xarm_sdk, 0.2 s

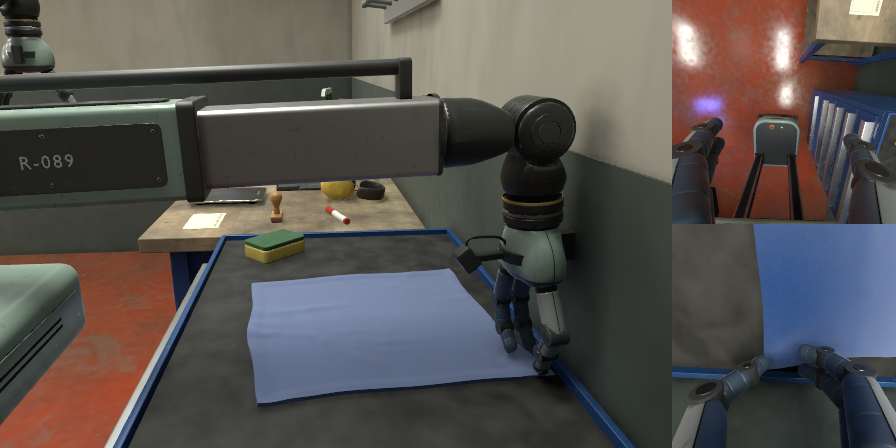R 80 -806 26, 0 -7 -100, 99 11 0, 31, tips 0 -25 146, 12 23 147, -12 23 147. L 610 -54 242, 0 0 -100, 0 -100 0, 126, tips 0 75 145, 12 -74 147, -12 -74 147. Camera -450 -571 335, 96 -4 -29, -4 -100 -2
right.set_servo_cartesian([80.3, -806.3, 26.1, -179.8, 4.1, 96.4])
right.set_gripper_position(209)
right.move_thumb(0.0, -24.8, 145.8)
right.move_index(11.5, 23.4, 146.8)
right.move_middle(-11.5, 23.4, 146.8)
left.set_servo_cartesian([610.2, -53.8, 242.3, -179.9, -0.1, 0.0])
left.set_gripper_position(850)
left.move_thumb(0.0, 75.2, 145.4)
left.move_index(11.5, -74.1, 146.5)
left.move_middle(-11.5, -74.1, 146.5)

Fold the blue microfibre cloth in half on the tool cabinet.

right.set_servo_cartesian([80.3, -806.2, 18.6, -180.0, 3.8, 96.3])
right.set_gripper_position(211)
right.move_thumb(0.0, -24.9, 145.9)
right.move_index(11.5, 23.7, 146.9)
right.move_middle(-11.5, 23.7, 146.9)
left.set_servo_cartesian([610.4, -53.6, 242.2, -179.9, 0.0, 0.0])
